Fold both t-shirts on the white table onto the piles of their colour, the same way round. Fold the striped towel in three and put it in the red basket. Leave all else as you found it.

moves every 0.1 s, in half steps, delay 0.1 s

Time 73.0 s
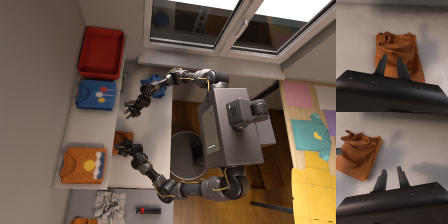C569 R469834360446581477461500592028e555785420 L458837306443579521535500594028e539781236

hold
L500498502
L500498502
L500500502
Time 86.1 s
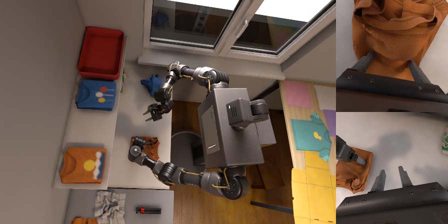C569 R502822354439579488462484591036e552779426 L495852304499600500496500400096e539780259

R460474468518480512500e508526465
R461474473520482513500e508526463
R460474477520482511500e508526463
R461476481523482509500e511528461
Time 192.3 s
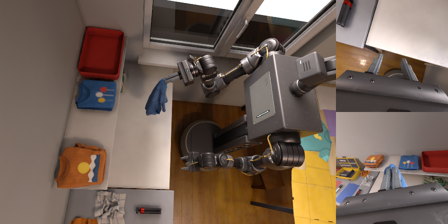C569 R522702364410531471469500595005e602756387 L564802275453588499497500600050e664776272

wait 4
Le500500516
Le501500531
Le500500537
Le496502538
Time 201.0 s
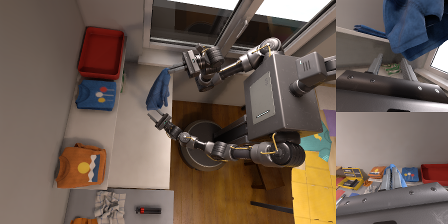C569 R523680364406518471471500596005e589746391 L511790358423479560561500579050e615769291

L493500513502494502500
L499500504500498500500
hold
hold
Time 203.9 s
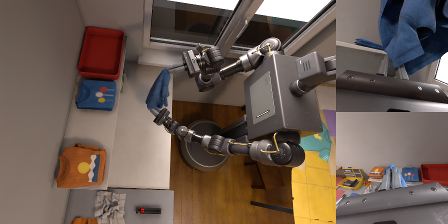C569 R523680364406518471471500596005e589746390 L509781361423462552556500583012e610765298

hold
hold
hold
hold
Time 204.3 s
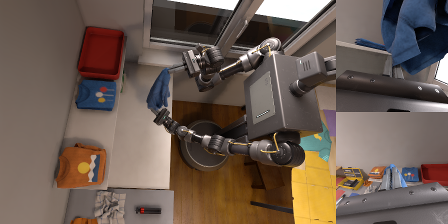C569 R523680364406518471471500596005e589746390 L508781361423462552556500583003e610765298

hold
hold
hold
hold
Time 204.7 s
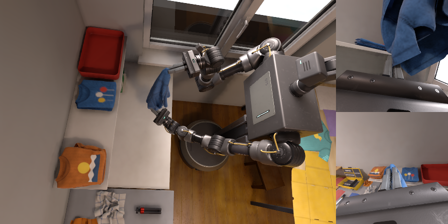C569 R523680364406518471471500596005e589746390 L508781361423462552556500583003e610765298

hold
hold
hold
hold
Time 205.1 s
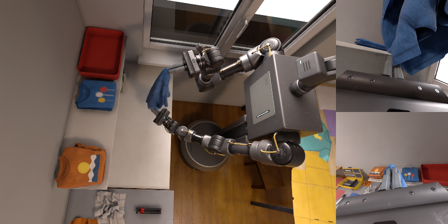C569 R523680364406518471471500596005e589746390 L508781361423462552556500583003e610765298

hold
hold
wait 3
R503500505499500504500 L502498492496496501500
R504500509499500506500 L504496482489492504500
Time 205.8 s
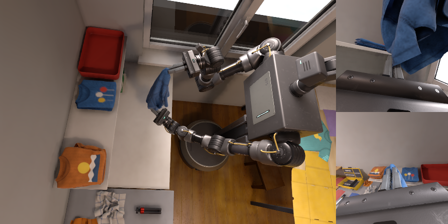C569 R523680364406518471471500596005e589746390 L508781361423462552556500583003e610765298

R506500512499500506500 L506496475487490505500
R508500512499500506500 L506494473489490504500e526518475
R507502516497502505500 L509492469489490504500e529518472
R506504518497504505500 L508490465487488503500
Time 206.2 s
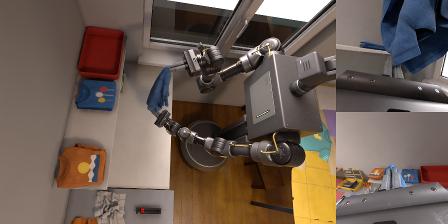C569 R524680367405513471471500596005e592748389 L509781357421465550551508586003e615769294

R507506522498504508500 L508490463487488501500
R509506525498504508500e516518518 L509490461487488501500
R508506526499504506500e511516533 L508486457487488503500
R508508526499504506500e512516540 L509484453487488503500
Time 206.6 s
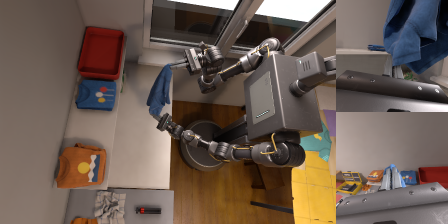C569 R525681371404508473473500596005e595752392 L511778349417468547544517588003e622772288

R508512530499506506500e518522537 L509484449487488501500
R509516533499508506500e523524536 L510480447487488501500
R508518537499510506500e528526531 L511476443485488501500
R508520537497508505500 L511472441485488501500
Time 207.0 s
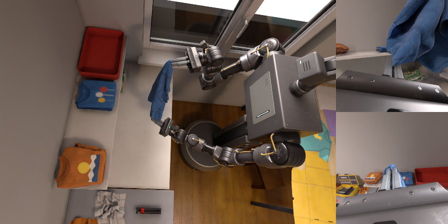C569 R527683377403504478478500597005e598756400 L513775338414472543536526590003e629775282

R509524535487508505500 L511468441488488499500
R508528537477508503500 L511466441488486499500
R508532537471508502500 L514462438486486499500
R506534538467508501500 L515458442486488499500
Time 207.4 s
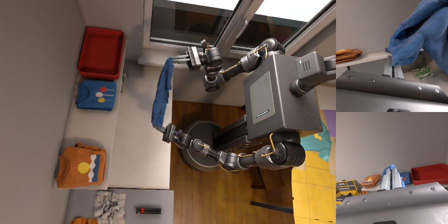C569 R529689385401499483484509598005e608763400 L515768325410477537527535589003e636776273

R503540540465508500500 L515454444486488499500
R504542536466506498500 L514452446486488499500
R506542530466506496500e547522529 L513452450486488499500
R506544528466506496500e549520517 L513450450486488499500
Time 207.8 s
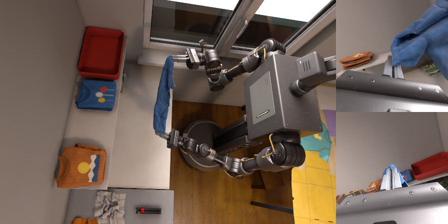C569 R530697393401496489489533594005e618769406 L519759313407482531520545587003e641776266

R505544524466504496500e549518519 L515450452486490499500
R504544519466504498500e546516523 L516450458486490499500
R502544517466502498500e545514520 L515450462486488499500
R503542515466502498500e543512518 L514452466486488497500
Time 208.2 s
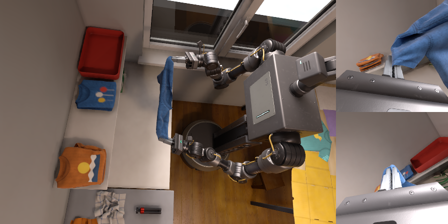C569 R531706398400496493493556583005e628773411 L522748303404486525514554583003e643776260

R503538513466502498500e539508517 L513454470486490497500
R504536509466502498500e537506517 L512458472486492497500
R505534505466500498500e534506512 L512460472486490499500
R503532503466500498500e531506509 L512464476488490499500
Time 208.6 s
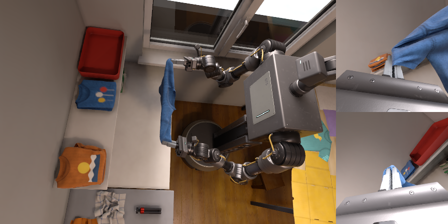C569 R532715401400496496494575565005e637774415 L525738297402491520510562578003e644775258

R503530505466500498500e527504508 L510466482488492497500
R503526505466500498500e525504508 L510468484486492497500
R503524503466498498500e521504505 L510470484486492497500
R504520501466498498500e520502504 L509474486486494499500
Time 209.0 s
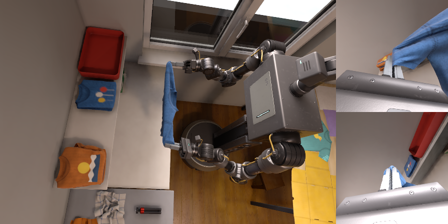C569 R532721401400496496495590544005e643775417 L527731292401494514506569572003e642775260

R504518501466500498500e516502504 L507478487488494499500
R502516498469500499500e514502503 L507482489488496497500
R500510500480500500500e508502500 L506490493492498498500
Re502500498
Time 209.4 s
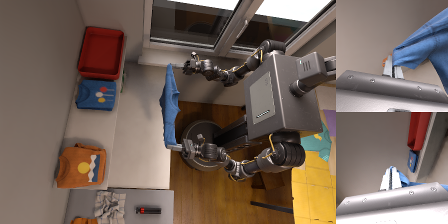C569 R533725401400496496496598520004e647776418 L529726289401496511504576565003e640776262

hold
L500498500
hold
hold
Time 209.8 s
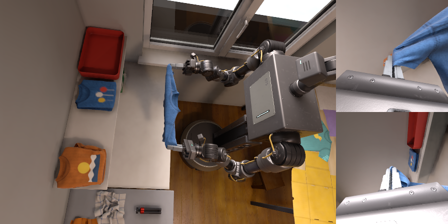C569 R533726401400496496496598517004e647776418 L529726289401497511504576564003e640776262

L500500500
hold
hold
hold
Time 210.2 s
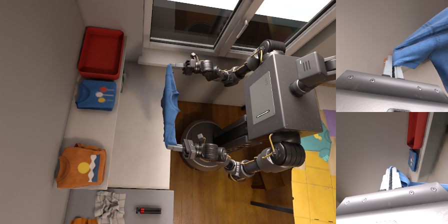C569 R533726401400496496496598517004e647776418 L529726289401497511504576564003e640776262

hold
hold
hold
hold
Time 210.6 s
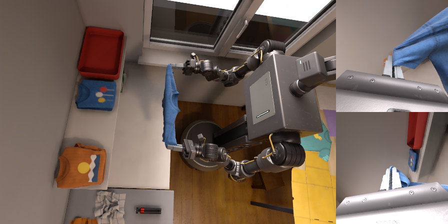C569 R533726401400496496496598517004e647776418 L529726289401497511504576564003e640776262

hold
hold
hold
hold
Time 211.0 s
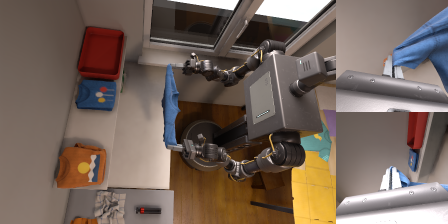C569 R533726401400496496496598517004e647776418 L529726289401497511504576564003e640776262

hold
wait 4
R518520500498500489500 L517520498498500489500
R535542500495500478500 L533540497499500479500
R548554498493500476500 L548554498497500477500
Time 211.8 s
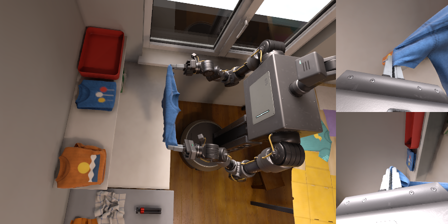C569 R535729401400502496501599516004e648776418 L531729289401502511508576564003e642776262

R551556499493500476500 L552558497497500477500
R548560498493500476500 L548560498497500475500
R541562499494500474500 L541562499497500475500
R533560499493502478500 L533560499499500479500
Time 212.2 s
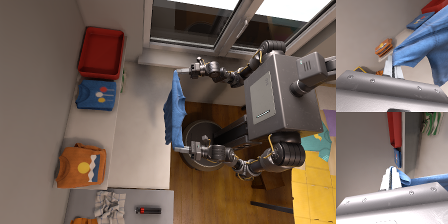C569 R546741401402519495519598511004e659777417 L541741289403520511522575562003e653776264

R527556500491504484500 L527556498498500483500
R525556499491504486500 L525556497497500485500
R525554499491504486500 L523554497499500485500
R518552502491504486500 L518552500499502485500
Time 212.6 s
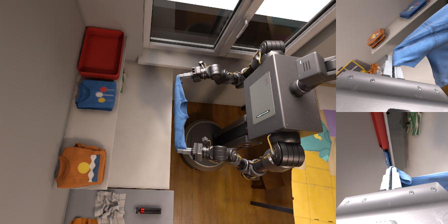C569 R552754400405531495531595504004e668776417 L547754288406532510531573561003e662776264

R510548502489504485500 L510548500499502487500
R498544502488504489500 L500544500498500489500
R490540500487506493500 L490538500497500493500
R479536501487506495500 L479534501497500497500
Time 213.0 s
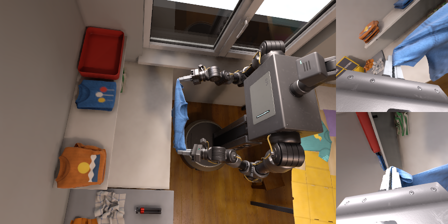C569 R553764401408539495539592495004e671775420 L549764288409540510538570560003e666775261

R473532502486506497500 L471532500497500497500
R467532503486508497500 L467534501497502497500
R465532502487508495500 L465532502497502497500
R463532500485508495500 L463534500497502497500
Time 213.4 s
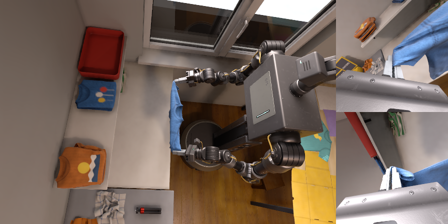C569 R547771401409541496541590484004e668775422 L542771289410542510539571558003e661775260

R463534502484508496500 L463534500497500497500
R461534501484510496500 L461536501497500495500
R458536503482510496500 L458536503497502495500
R454536502482508496500 L455536500497502497500
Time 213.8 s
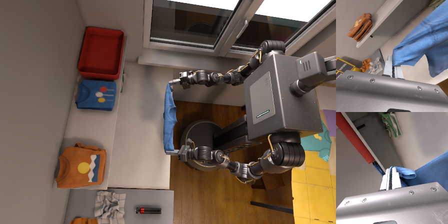C569 R538779401410544497543585470004e661776421 L534779289411544509541572556003e654775259

R452536502485508495500 L453536500497500497500
R452536502485510495500 L452536502495500495500
R452536504484510496500 L452536502
R454538502484510496500 L452536502497502497500
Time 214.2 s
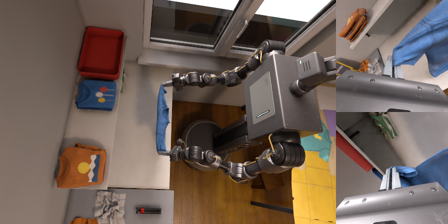C569 R528787401412546497543580457004e652776418 L523787289412547508543572554003e645776260

R454538502482510496500 L454538502497502497500
R454538502482510496500 L455540500497502495500
R452540502482510496500 L452542502497502497500
R451544501482512496500e453492483 L450544503497502497500
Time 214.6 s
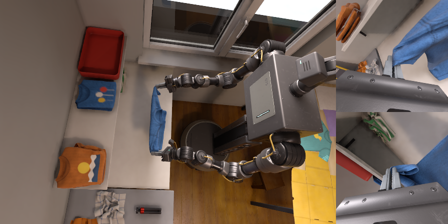C569 R518795402413548498541572444005e644776414 L513795290413549508546573552003e636775261

R450546503482512496500 L452544504497502497500
R450546503480512496500 L452546502497502497500
R454544502482510496500 L454544502497500497500
R457542501482510496500 L457542501497500495500
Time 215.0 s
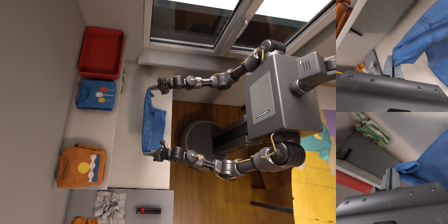C569 R507805402414551498538562432004e633774410 L502805290414550508547573549003e626773264

R460538503482512496500 L459540501497502495500
R465532502482512498500 L465534500497502497500
R471528502482512498500 L473526500497502497500
R484516500 L485516501
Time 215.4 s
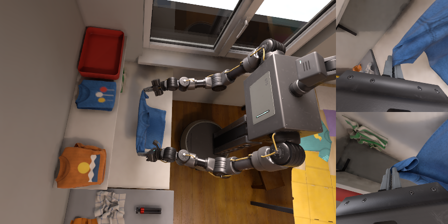C569 R498813403415552498533552421004e623770406 L494813290415552508549573547003e615770267

R496504499 L496504501498500500500
hold
hold
L500500500
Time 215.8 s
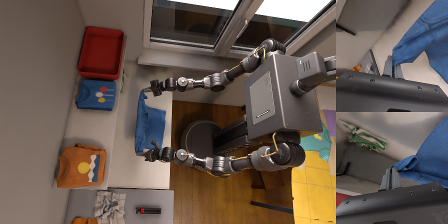C569 R497815403415553498532549419004e620769404 L493814291415553507550573546003e613769268

hold
hold
R498500500
hold
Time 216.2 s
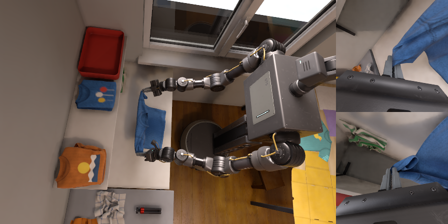C569 R497815403415553498532549419004e620769404 L492815291416553507550573546003e613769268

hold
hold
hold
hold
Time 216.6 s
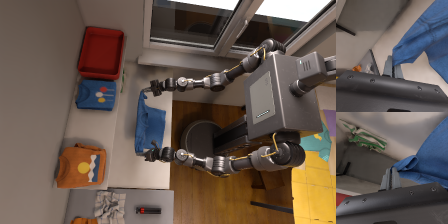C569 R497815403415553498532549419004e619769404 L492815291415553507550573546003e613769268

R502498500
R504498501 L504500499 B501500500
R506500501 L506500499 B502500500
R506500501 L506500499 B503500500
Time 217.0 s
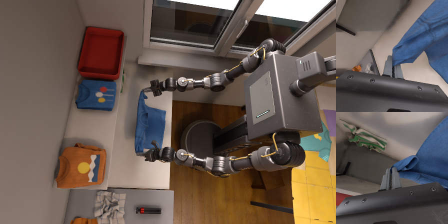C569 R497814403415553498532549419004e620769404 L493815290415553507550573546003e613769268

R508500502 L508500500 B504500500
R510500500 L510500500 B505500500
R514502501 L512500501 B506500500
R515500499 L515500499 B507500500
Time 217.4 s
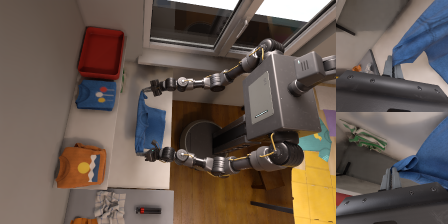C569 R497815403415553498532549419004e620770404 L493815291415553507550573546003e613770268

R516500500 L517500498 B508500501
R519500498 L519500498 B509500501
R519500498e521508507 L519500498 B510500500
R522500501 L520500500 B511500500
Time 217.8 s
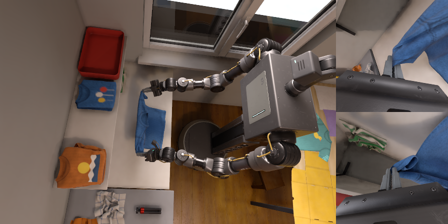C569 R497814402415553498532549419004e620771404 L493815290416553507550573546003e613771267

R526500504 L522500503500502500500 B512500501
R525500499 L524498501 B512500501
R527500498 L527500498 B513500501
R529498500 L527500498 B514500500
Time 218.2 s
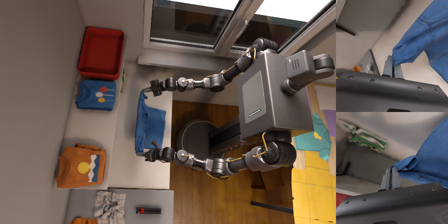C569 R497815402415553498532549419004e620773405 L493814290416553508550573546003e613772265

R531500501 L529500500 B514500500
R528502502498502500500 L528500502 B514500501
R531500499 L531500499 B515500501
R533498497500500500500 L531500497 B516500501
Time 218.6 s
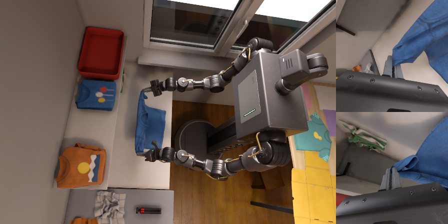C569 R497815403415553498532548419004e621775405 L493814291416553508550573546003e613774264

R533500499 L533502497 B516500501
R533502501 L533500499 B517500501
R534500502e534504506 L533500501 B517500501
R536500502500502500500e536504506 L532500503 B517500500
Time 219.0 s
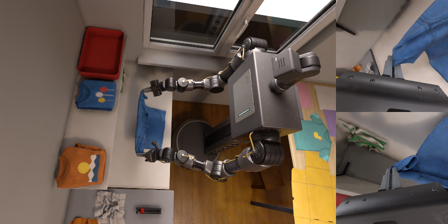C569 R497815402415553498533549419004e621776405 L493814290415553507550573546003e613775263

R536500502e536504502 L534500502 B517500500
R535500500 L535500500 B517500501
R535500500 L535498498 B517500501
R533500499 L533500497 B516500501
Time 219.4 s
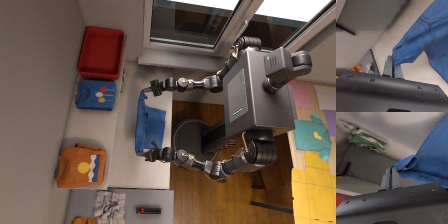C569 R497815402415553498532549419004e621777406 L493815290416553507550573546003e612776262

R535500500 L533500499 B517500501
R537500500 L534500502 B517500501
R533500501 L533502501 B516500501
R533500501 L531500501 B516500501
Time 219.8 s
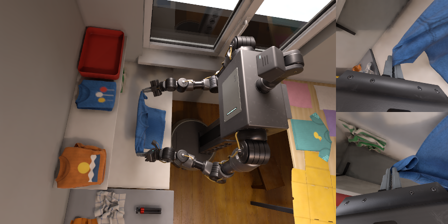C569 R497815402415553498532549419004e621777405 L493815290416553507550573546003e612776261

R533500501 L531500499500502500500 B516500501
R531498501 L531498501 B515500501
R531500501 L531500501 B515500501
R531500501 L527500500 B514500500
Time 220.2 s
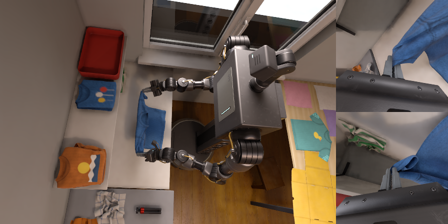C569 R497814402415553498533549419004e621777406 L493814290416553507550573546003e611775259

R528500502 L527500500 B513500500
R526500502500502500500e526496504 L527498500 B513500501
R525500499 L525500499 B512500501
R523500499 L521500499 B511500501
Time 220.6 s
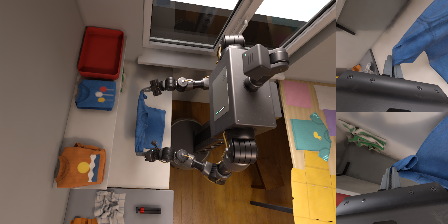C569 R497815402415553498532549419004e621776406 L493814290416553507550573546003e611774259

R522500501 L520500500 B510500500
R520500500 L520500500 B510500500
R518500500 L518500500 B509500500
R514500501 L516500502 B508500501
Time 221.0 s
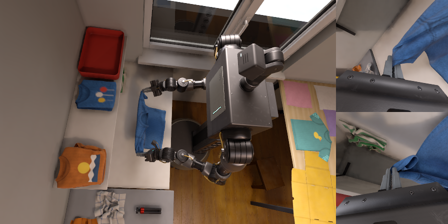C569 R497815402415553498532549419004e621775406 L493815290416553507550573546003e610774259

R514500501 L512500501 B506500501
R514500501 L512500501 B506500500
R512500501 L511500498 B505500500
R508498500 L508500500 B504500500
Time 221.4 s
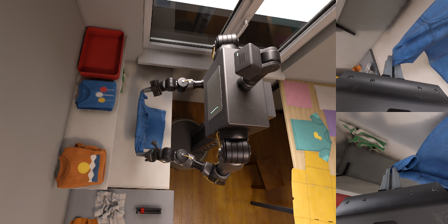C569 R497815402415553498532549419004e620774406 L493815290415553507550573546003e610773259

hold
R504500501 L504498501 B502500500
hold
hold
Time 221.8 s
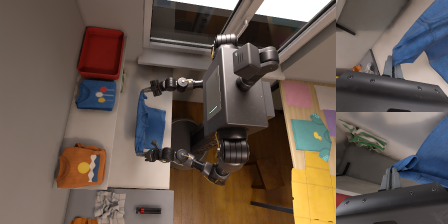C569 R497815402415553498532549419004e620774406 L493815290416553507550573546003e610773258

hold
hold
hold
hold
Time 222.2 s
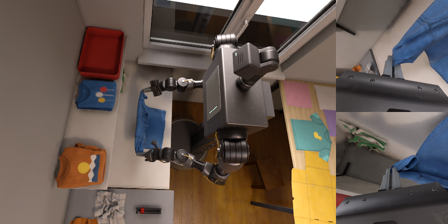C569 R497815403415553498532549419004e620774406 L493815290416553507550573546003e610773258

hold
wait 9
R484508498495502497500 L484508500500500498500
R467516499492504492500 L466518498499500494500
R453524498490504490500 L451524497499502494500
